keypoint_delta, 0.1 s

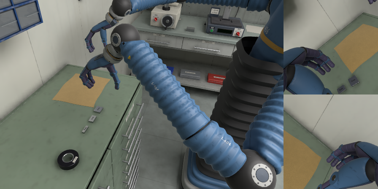R -183 442 915, -3 99 -13, -97 0 23, 82, tips 15 -9 141, 23 89 142, 6 88 142, -10 89 137. L -121 440 628, 4 99 12, 97 -1 -23, 83, tips 15 8 142, 23 -91 142, 6 -89 142, -10 -90 137. Camera 702, 3 61 79, 100 -5 0

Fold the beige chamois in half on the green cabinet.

R496509490491500497506500494t500505501i500496500m500496500r500496500 L470511526490501506506499502t500495500i500504500m500505500r500505500
